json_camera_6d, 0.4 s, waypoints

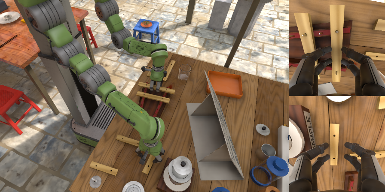R 25 267 861, 0 62 79, -92 -30 24, 40, tips 18 -28 147, 18 28 147, -18 28 147, -18 -28 147. L 71 -53 1111, 0 62 79, 31 -75 59, 23, tips 18 18 146, 18 -20 146, -18 -20 146, -18 19 146. Base. Camera 895, 0 -62 -79
{"right": {"position": [0.025, 0.267, 0.861], "rotation": [-0.388, 0.726, -0.568, -0.922, -0.305, 0.241], "gripper": 0.040, "thumb": [0.018, -0.028, 0.147], "index": [0.018, 0.028, 0.147], "middle": [-0.018, 0.028, 0.147], "ring": [-0.018, -0.028, 0.147]}, "left": {"position": [0.071, -0.053, 1.111], "rotation": [-0.952, -0.239, 0.190, 0.305, -0.749, 0.588], "gripper": 0.023, "thumb": [0.018, 0.018, 0.146], "index": [0.018, -0.020, 0.146], "middle": [-0.018, -0.020, 0.146], "ring": [-0.018, 0.019, 0.146]}, "base": [0.000, 0.000, 0.000]}

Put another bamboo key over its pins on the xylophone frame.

{"right": {"position": [0.036, 0.289, 0.892], "rotation": [-0.447, 0.706, -0.550, -0.895, -0.352, 0.274], "gripper": 0.040, "thumb": [0.018, -0.028, 0.147], "index": [0.018, 0.028, 0.147], "middle": [-0.018, 0.028, 0.147], "ring": [-0.018, -0.028, 0.147]}, "left": {"position": [0.071, -0.053, 1.111], "rotation": [-0.952, -0.239, 0.190, 0.305, -0.749, 0.588], "gripper": 0.008, "thumb": [0.018, 0.007, 0.141], "index": [0.018, -0.006, 0.142], "middle": [-0.018, -0.006, 0.142], "ring": [-0.018, 0.006, 0.142]}, "base": [0.000, 0.000, 0.000]}
